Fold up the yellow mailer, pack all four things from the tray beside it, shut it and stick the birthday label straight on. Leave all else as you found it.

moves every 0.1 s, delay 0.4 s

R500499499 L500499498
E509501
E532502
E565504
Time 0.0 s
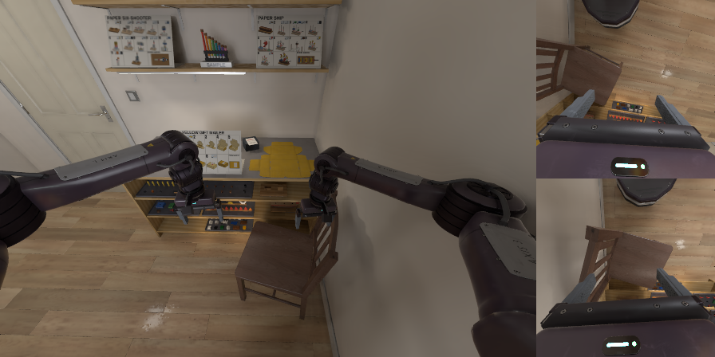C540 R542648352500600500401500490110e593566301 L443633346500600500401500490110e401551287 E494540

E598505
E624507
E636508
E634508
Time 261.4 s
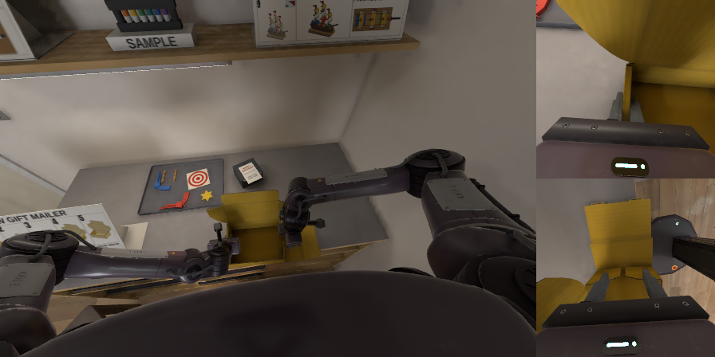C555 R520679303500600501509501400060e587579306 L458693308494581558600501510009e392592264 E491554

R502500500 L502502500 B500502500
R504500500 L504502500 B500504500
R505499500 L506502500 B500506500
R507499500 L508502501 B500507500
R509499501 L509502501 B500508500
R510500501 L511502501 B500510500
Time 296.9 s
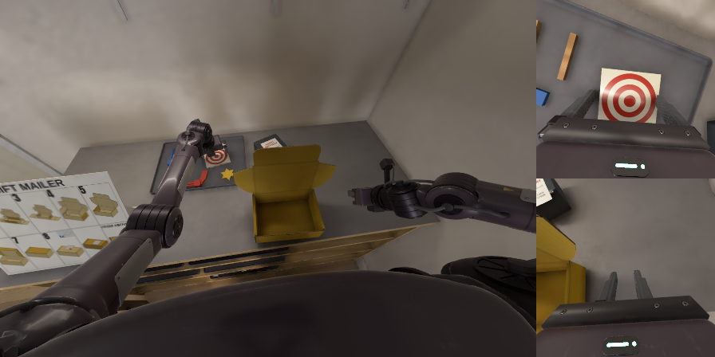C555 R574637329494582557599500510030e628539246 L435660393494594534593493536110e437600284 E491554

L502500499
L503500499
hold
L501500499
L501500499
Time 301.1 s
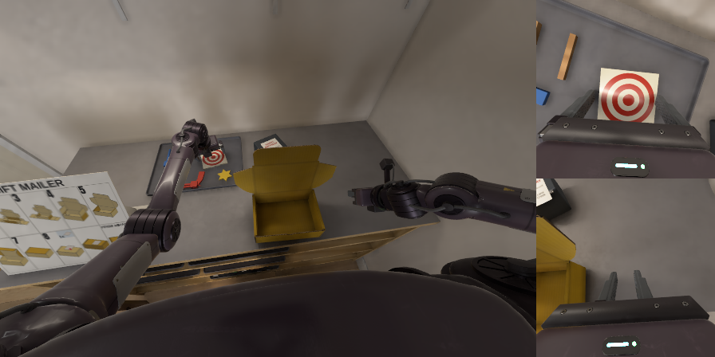C555 R574637329494582557599500510030e628539246 L432659392495594534593492536110e435602282 E491554

L502499499
L501500499500500502500
L499501499499500503500
L499501499499500503500
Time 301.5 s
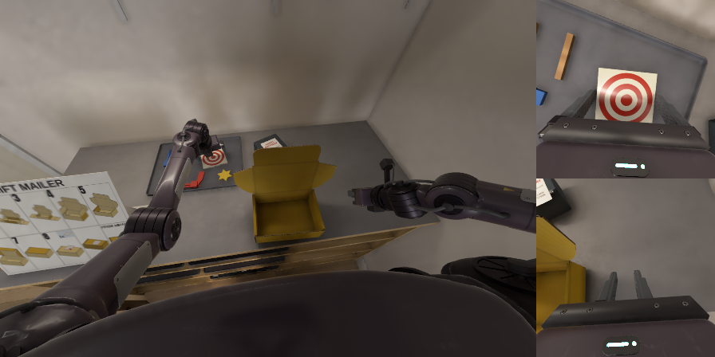C555 R574637329494582557599500510030e628539246 L433659392495594534593492536110e435601283 E491554

L499501498499500503500
L500501498499500503500
L499502498499500503500
hold
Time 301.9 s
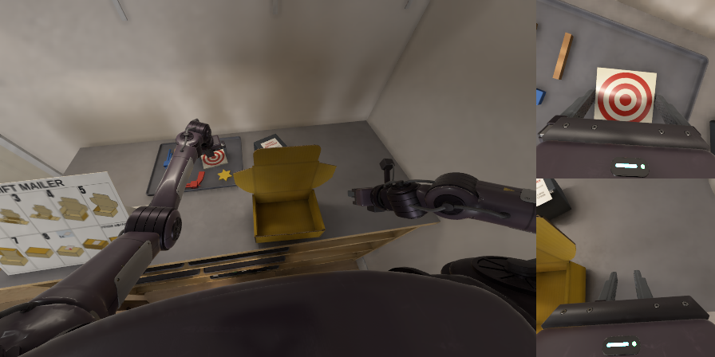C555 R574637329494582557599500510030e628539246 L434659392492594534593495536110e436600284 E491554

hold
hold
L499504498
L499505498
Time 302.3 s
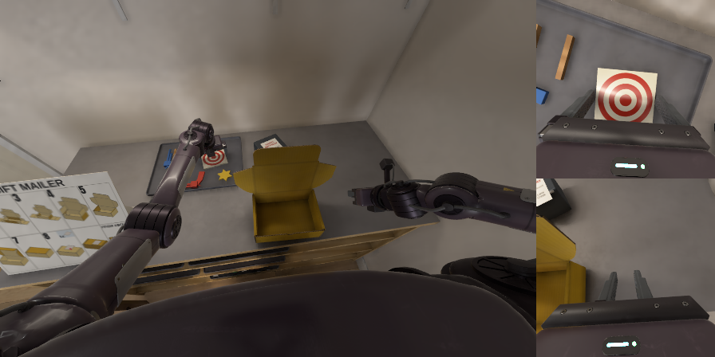C555 R574637329494582557599500510030e628539246 L434659393488594533593499536109e436599285 E491554

hold
hold
L499505498499500501496
hold
hold
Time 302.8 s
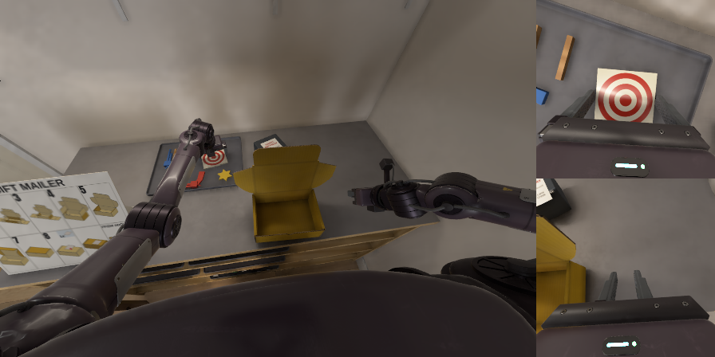C555 R574637329494582557599500510030e628539247 L434659393489594533593499536109e436599285 E491554

hold
L499505497499500501496
hold
L500505497499500502496
hold
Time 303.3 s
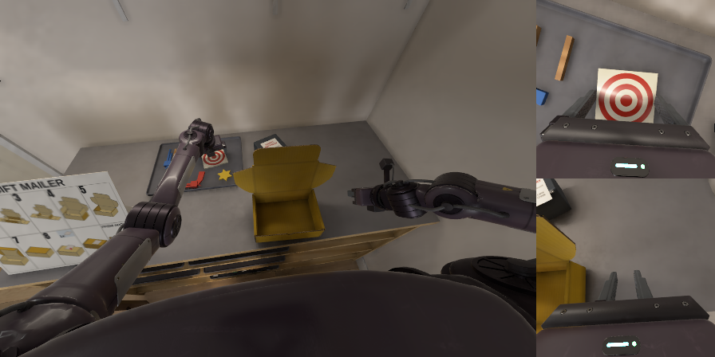C555 R574637329494582557599500510030e628539247 L434659393489594533594498535106e436599285 E491554

L500506497499500501496
hold
L500506497499500501496
hold
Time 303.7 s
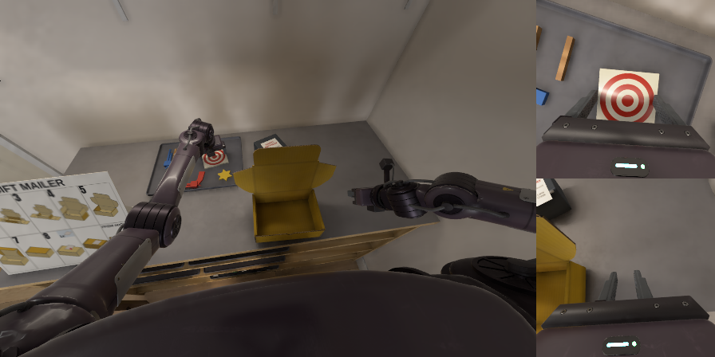C555 R574637329494582557599500510030e628539246 L434659393489594533593499535101e436599285 E491554

L500506497498500501496
hold
L500506497499500501497
hold
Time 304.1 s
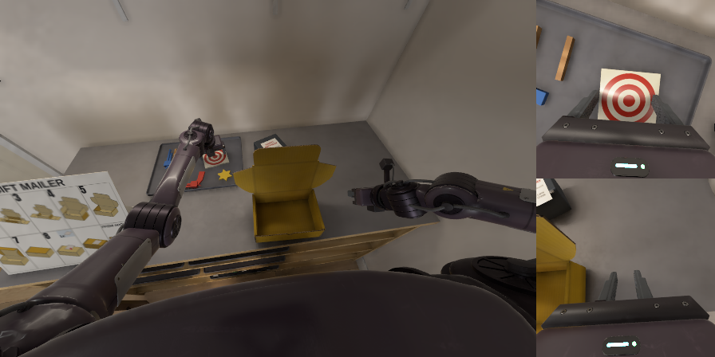C555 R574637329494582557599500510030e628539247 L434659393489594534593498536096e436599285 E491554

hold
L500503496499500499518
L500501496500500498500
L500499497501500497500
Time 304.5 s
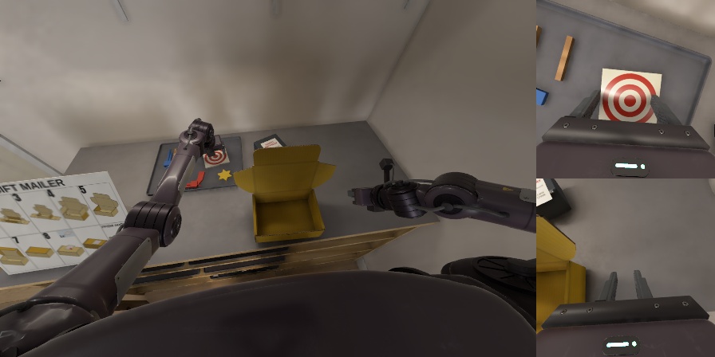C555 R574637329494582557599500510030e628539247 L434659393489594533593498536092e436599285 E491554

L500497498501500496500
hold
L501498499
L502499499
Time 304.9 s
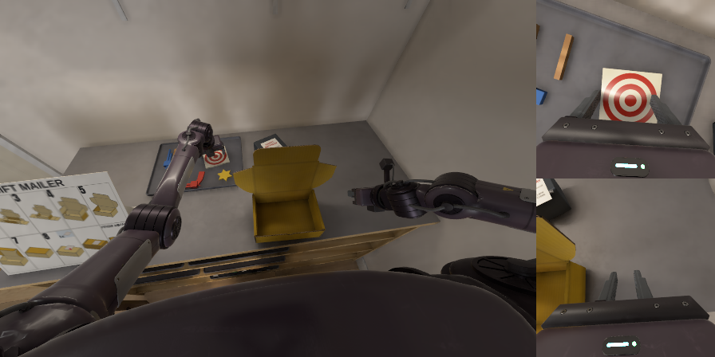C555 R574637329494582557599500510030e628539246 L434659392491594534593496536090e436600284 E491554

L502499499
L502500499
L502501499500500501500
L502500500
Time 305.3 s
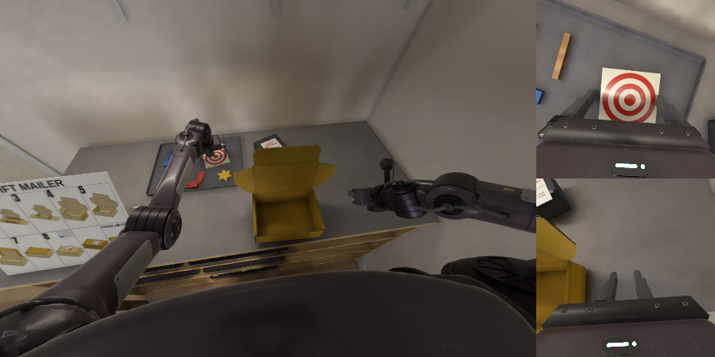C555 R574637329494582557599500510030e628539246 L434659393494594534593493536110e436600283 E491554

L502500500500500501500
L501500500500500501500
L500500499499500502500
L500500499
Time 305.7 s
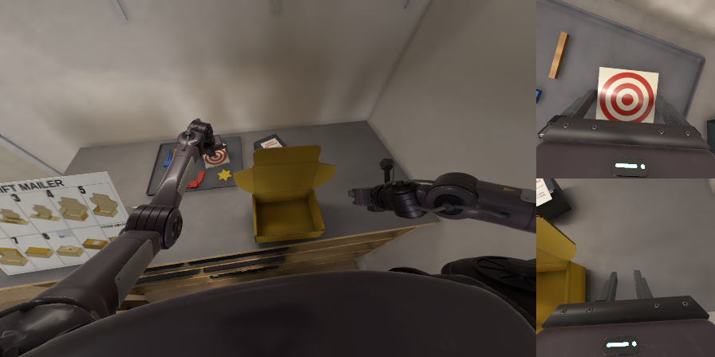C555 R574637329494582557599500510030e628539246 L435659393493594534593494536110e436600284 E491554

L501501498500500502500
L501502498
L501503498499500501500
L501503498499500502500
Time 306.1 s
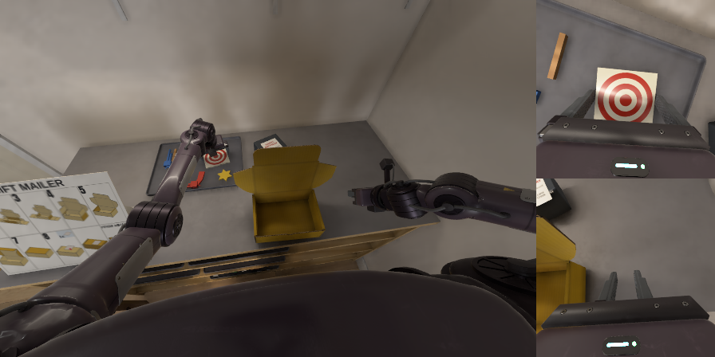C555 R574637329494582557599500510030e628539246 L436660393491594533593497536110e437599285 E491554

L501504498
L501506498498500502500
L501508498498500502500
L500510498
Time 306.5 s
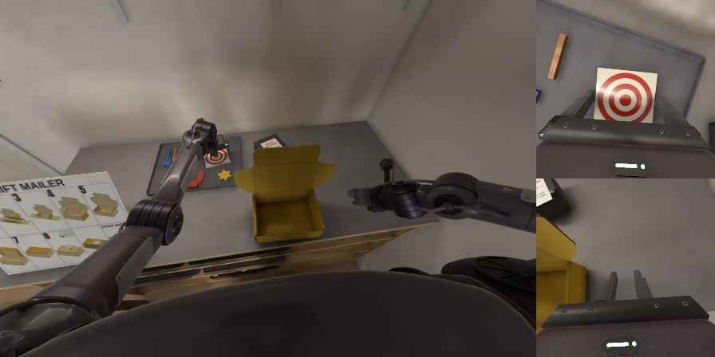C555 R574637329494582557599500510030e628539246 L437659394489594533593498536110e437598286 E491554

L500509498498500503500
L499506497
hold
hold
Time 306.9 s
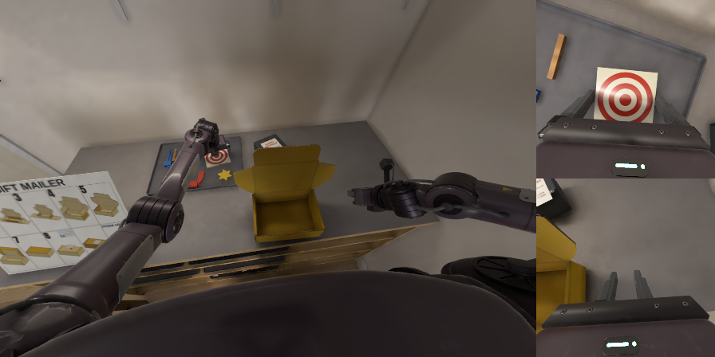C555 R574637329494582557599500510030e628539247 L437661394488594532593500536110e437597287 E491554

L499505496499500501496
hold
L498504496
L498503496
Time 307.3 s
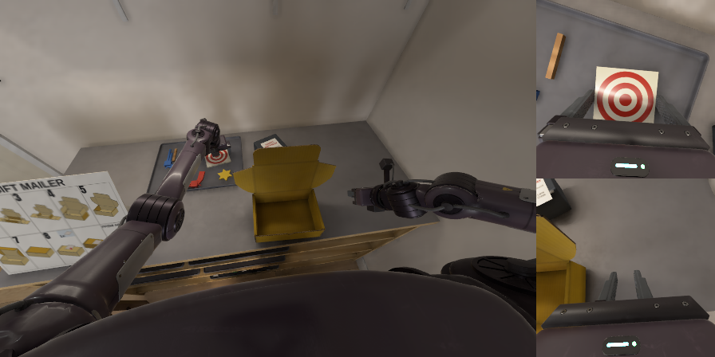C555 R574637329494582557599500510030e628539247 L437661395487594532593501536110e438595288 E491554

L498502496
L498502496499500501505
hold
hold
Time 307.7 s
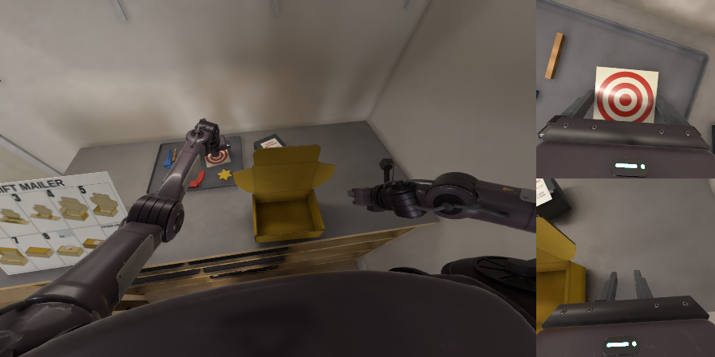C555 R574637329494582557599500510030e628539246 L437661394487594532593501536110e438596287 E491554

L498496496
L498490495
L498482494500501500500
L496477491500502500500
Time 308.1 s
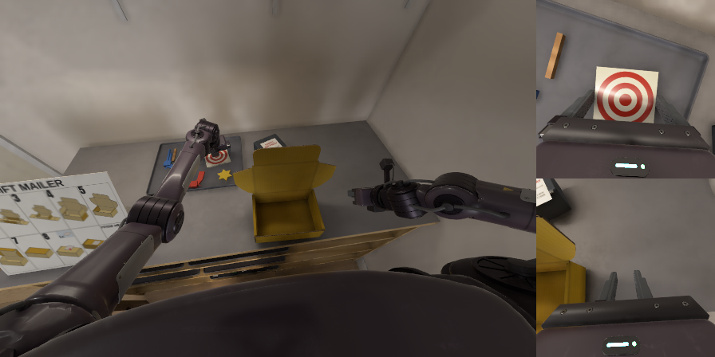C555 R574637329494582557599500510030e628539246 L437661394487594532593501536109e438596287 E491554

L495475490
L495477490500501500500e500508494
L497487493
hold
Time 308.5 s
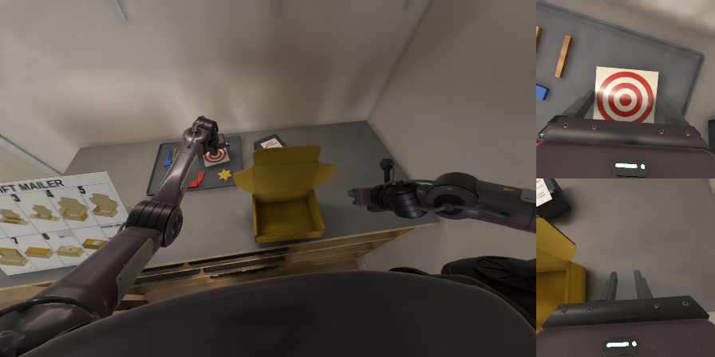C555 R574637329494582557599500510030e628539245 L437656392486594532594502535109e437599285 E491554

L500499499
hold
L499498496
L498494482500501499500
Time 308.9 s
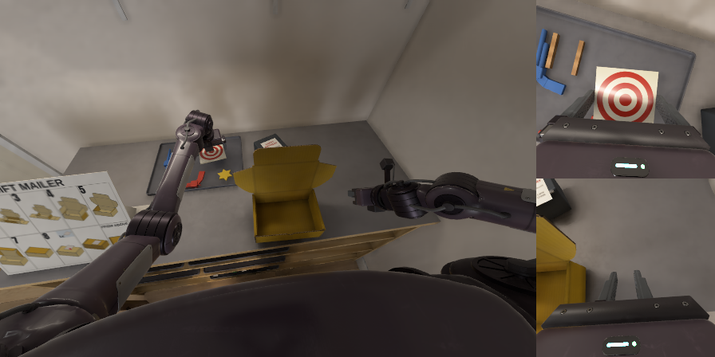C555 R574636329494582557599500510030e628539246 L435648389487594532594502534109e436603281 E491554

L497489467500503499500
L497487458500503500500
L497487457500503500500
L497488458500503500500
